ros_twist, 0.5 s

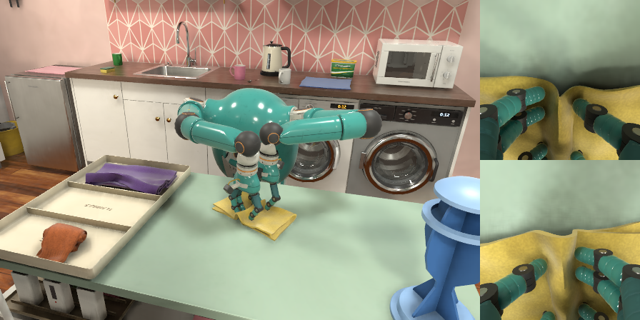R 549 126 821, -7 -2 -100, -47 -88 5, 28, tips 0 -22 145, 12 23 146, -12 24 147. L 478 161 822, 3 -7 -100, 48 88 -5, 28, tips 0 22 145, 12 -24 147, -12 -23 147. Base. Camera 1433 367 1408, -88 -26 -41, -29 96 1

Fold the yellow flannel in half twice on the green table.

right_twist: {linear: {x: 0.006, y: 0.013, z: -0.001}, angular: {x: -0.03, y: 0.02, z: 0.01}}
right_gripper: {position: 0.000}
right_thumb: {thumb_x: 0.000, thumb_y: 0.051, thumb_z: -0.021}
right_index: {index_x: 0.000, index_y: -0.039, index_z: -0.014}
right_middle: {middle_x: 0.000, middle_y: -0.041, middle_z: -0.015}
left_twist: {linear: {x: 0.007, y: 0.012, z: 0.000}, angular: {x: -0.03, y: 0.03, z: -0.01}}
left_gripper: {position: 0.000}
left_thumb: {thumb_x: 0.000, thumb_y: -0.051, thumb_z: -0.021}
left_index: {index_x: 0.000, index_y: 0.041, index_z: -0.014}
left_middle: {middle_x: 0.000, middle_y: 0.044, middle_z: -0.015}
cmd_vel: {linear: {x: 0.000, y: 0.000}, angular: {z: 0.000}}
